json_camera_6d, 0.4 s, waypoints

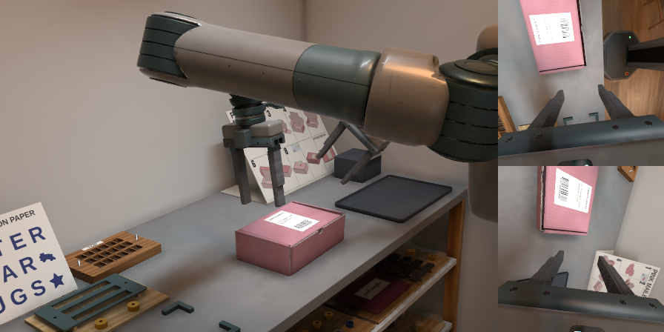R 217 2 1543, -46 66 60, -65 -71 28, 80. L 29 71 1290, 15 97 21, 78 2 -63, 80. Base. Camera 646, -4 -95 -30
{"right": {"position": [0.217, 0.002, 1.543], "rotation": [-0.611, 0.257, -0.749, -0.646, -0.709, 0.284], "gripper": 0.080}, "left": {"position": [0.029, 0.071, 1.290], "rotation": [0.611, -0.258, 0.748, 0.777, 0.017, -0.629], "gripper": 0.080}, "base": [0.000, 0.000, 0.000]}

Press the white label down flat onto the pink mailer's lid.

{"right": {"position": [0.217, 0.002, 1.541], "rotation": [-0.611, 0.257, -0.749, -0.646, -0.709, 0.283], "gripper": 0.080}, "left": {"position": [0.029, 0.071, 1.290], "rotation": [0.611, -0.256, 0.749, 0.777, 0.017, -0.629], "gripper": 0.080}, "base": [0.000, 0.000, 0.000]}
